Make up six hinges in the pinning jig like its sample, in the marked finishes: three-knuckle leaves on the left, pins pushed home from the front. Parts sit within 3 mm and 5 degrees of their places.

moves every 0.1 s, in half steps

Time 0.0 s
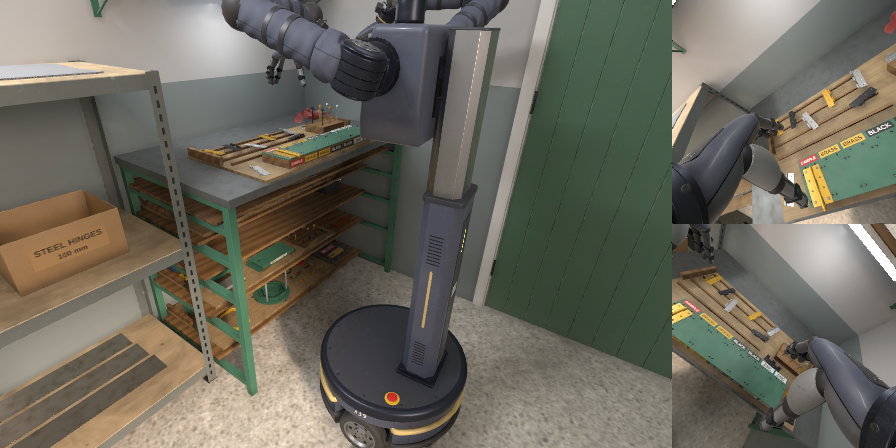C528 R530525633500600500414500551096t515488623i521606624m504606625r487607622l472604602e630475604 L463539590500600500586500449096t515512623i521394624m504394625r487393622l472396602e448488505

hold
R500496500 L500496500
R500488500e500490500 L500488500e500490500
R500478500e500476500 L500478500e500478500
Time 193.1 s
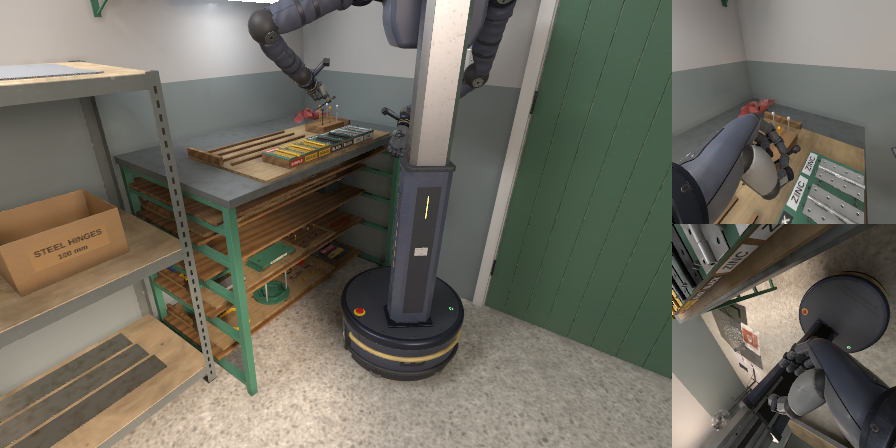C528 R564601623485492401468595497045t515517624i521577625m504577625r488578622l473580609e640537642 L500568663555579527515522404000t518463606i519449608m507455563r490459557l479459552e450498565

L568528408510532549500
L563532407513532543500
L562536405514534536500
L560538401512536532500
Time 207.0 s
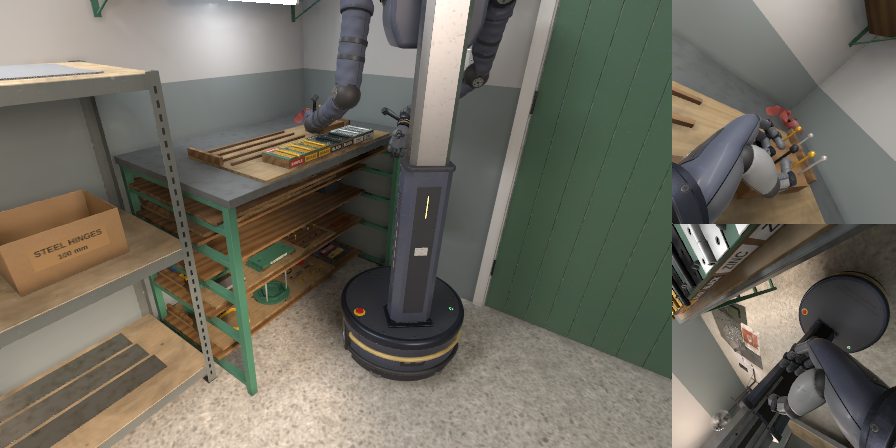C528 R564601623485492401468595497045t515517624i521577625m504577625r488578622l473580609e640537642 L489586690560510579580500440006t518469607i518440608m507456574r490460566l479461560e512547576

Lt500498500
Lt500497500i501506500
Lt500496500i500505500
Lt500496499i500505499
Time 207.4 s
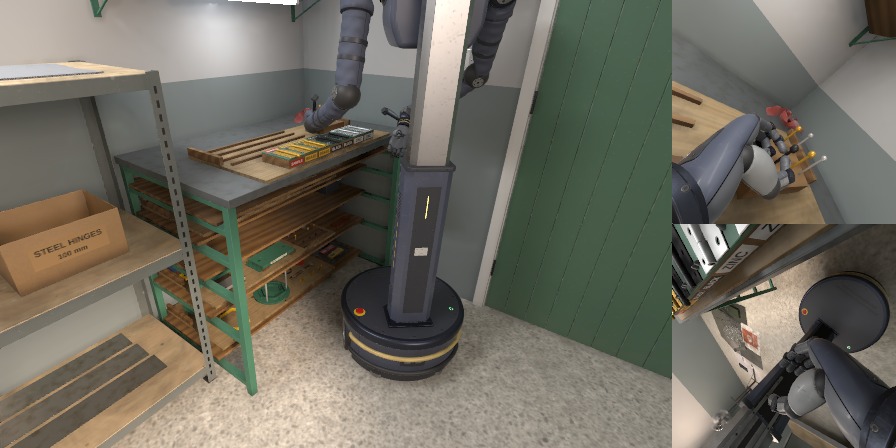C528 R564601623485492401468595497045t515517624i521577625m504577625r488578622l473580609e640537642 L489586690560510579580500440000t518465607i519447609m507456574r490460566l479461560e512547576

Lt500496499
Lt500496500
Lt500501500
Lt500499498i501504498m500500499r500500499l500500499
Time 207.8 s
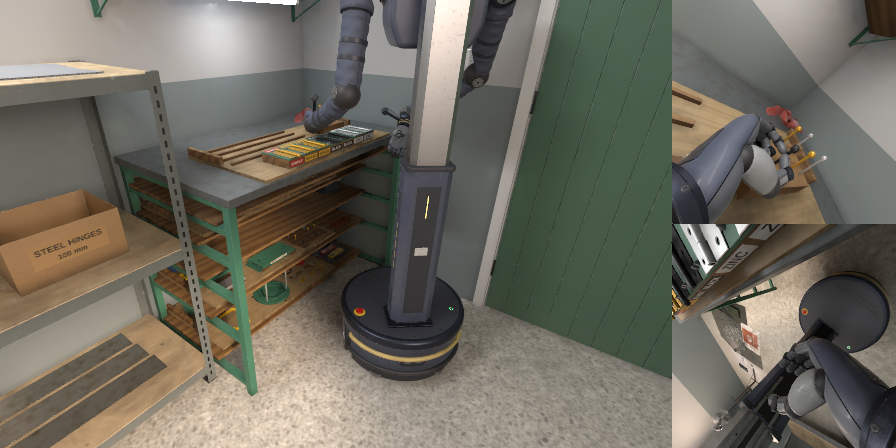C528 R564601623485492401468595497045t515517624i521577625m504577625r488578622l473580609e640537642 L489586690560510579580500440000t518464607i519448608m507456574r490460566l479461560e512547576

L500494500t500496496i501506496m500500497r500500497l500500497
L500488500t501492495i502508495
L500480500m500500497r500500497
L500474500t501491495i502508495m500500497r500500497l501499498
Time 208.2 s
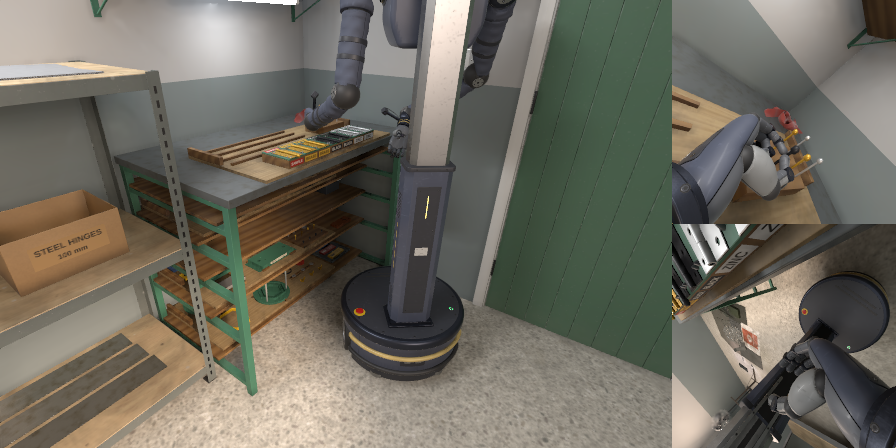C528 R564601623485492401468595497045t515517624i521577625m504577625r488578622l473580609e640537642 L489583690560510579580500440000t518464606i519449607m507456571r490460563l479461557e511546574

L500468500m500500497l501499498
L500460497m500500497r500500497l501499498
L505450491500502506500m500500497r500500497l500500498
L514444481502506510500
